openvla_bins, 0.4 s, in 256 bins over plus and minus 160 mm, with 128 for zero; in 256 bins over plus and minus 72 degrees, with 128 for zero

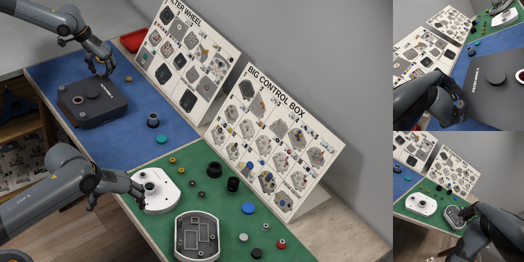R -202 172 1333, -8 70 71, 93 -20 30, 96, tips 17 -13 122, 29 106 123, 6 107 125, -18 107 121. L -341 -211 1920, -8 70 71, -98 -20 8, 29, tips 17 -24 123, 26 -70 124, 6 -70 125, -13 -40 66. Base. Camera 2180, 8 -70 -71

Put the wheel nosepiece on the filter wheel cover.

128 128 128 128 128 128 255 128 128 128 128 128 128 128 128 128 128 128 128 147 124 104 128 129 129 85 128 130 128 128 127 128 128 127 128 128 128 128 128 128 128
